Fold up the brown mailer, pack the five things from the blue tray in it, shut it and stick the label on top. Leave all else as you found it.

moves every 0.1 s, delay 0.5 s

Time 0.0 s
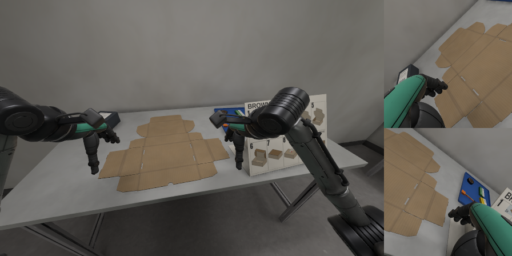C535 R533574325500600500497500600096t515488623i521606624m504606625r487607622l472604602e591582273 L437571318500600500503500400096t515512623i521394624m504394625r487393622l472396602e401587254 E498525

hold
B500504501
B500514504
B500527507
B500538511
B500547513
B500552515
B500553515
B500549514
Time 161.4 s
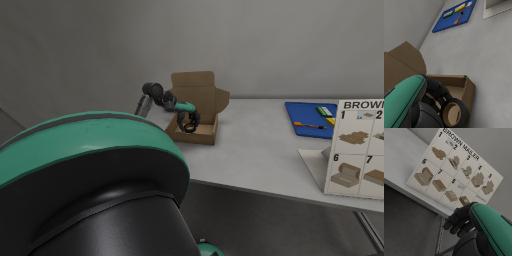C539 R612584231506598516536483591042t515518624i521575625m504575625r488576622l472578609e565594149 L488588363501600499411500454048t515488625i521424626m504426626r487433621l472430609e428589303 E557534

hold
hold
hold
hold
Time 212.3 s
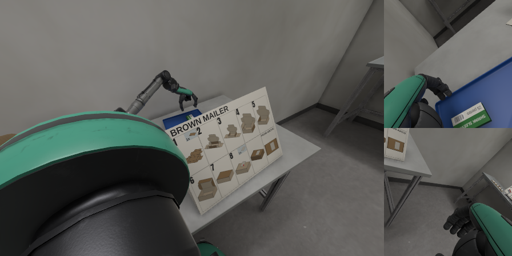C539 R612584231506599516537483591042t515518624i521575625m504575625r488576622l472578609e563594149 L483596420500600499410499457066t515493625i524413626m507412625r490459566l478461559e433559335 E557534

L502530502500505500500t500499500i500499500m500501500r500501500l500500501e507504502
L502536501500505500500t500501500i500501500
L501535501t500503500r500500501
L502531501
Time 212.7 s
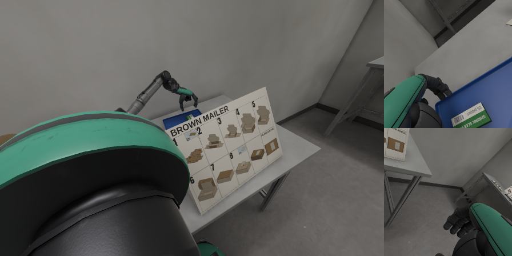C539 R612584231506599516537483591042t515518624i521575625m504575625r488576622l472578609e563594149 L484596420500600500410500457066t515493625i524413626m507412625r490459566l478461559e433559335 E557534

L501522500
L501510500
L500502500
hold
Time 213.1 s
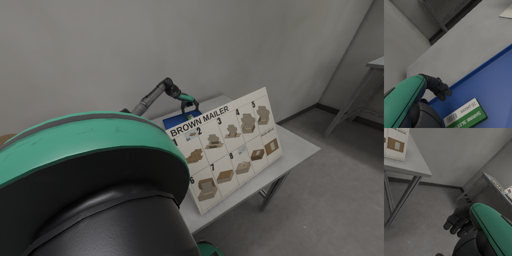C539 R612584231506599516537483591042t515518624i521575625m504575625r488576622l472578609e563594149 L484606421500600499407499462062t515490625i524413626m507414625r490460566l479461559e436561336 E557534

hold
hold
hold
L500499501
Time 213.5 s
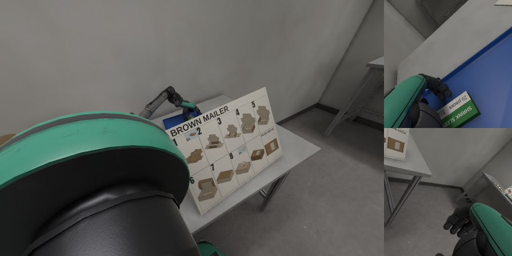C539 R612584231506599516537483591042t515518624i521575625m504575625r488576622l472578609e563594149 L485617421500600499407500464064t515493625i524414626m507414625r490460566l478461560e439565335 E557534

hold
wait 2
Lt500496500i500503500m500505500
hold
Li500503500m500505500
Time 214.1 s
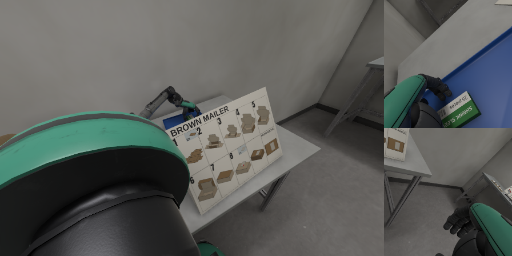C539 R612584231506599516537483591042t515518624i521575625m504575625r488576622l472578609e563594149 L485617421500600499407500463064t515493625i524414626m507414625r490460566l478461560e439565335 E557534

Lt500496500i500504500m500505500
Lt500496500m500505500
Li500504500m500505500
Lt500496500i500505500m500505500
Lt500496500i500506500m500505500
